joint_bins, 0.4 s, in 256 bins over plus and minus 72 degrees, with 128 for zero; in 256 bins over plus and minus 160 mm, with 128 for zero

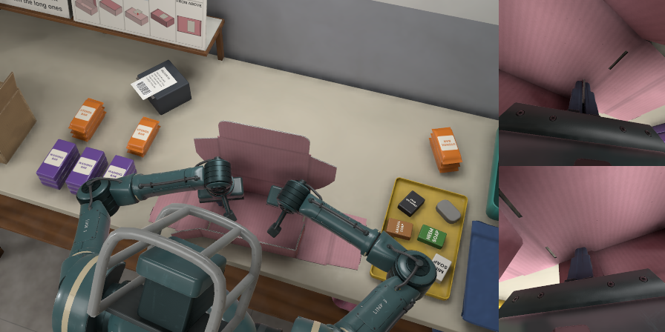R joints 77 31 -83 106 60 -78 74, 502 -58 18, 40 15 -90, -5 99 15, 0. L joints 66 28 -68 107 58 -106 92, 461 109 17, 22 10 -97, -39 92 0, 2. Torso joints 255. Base. Camera -224 -235 1305, 52 20 -83, 32 -95 -3

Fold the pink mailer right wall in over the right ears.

128 144 135 136 151 129 117 0 128 128 128 128 128 128 128 0 129 128 128 128
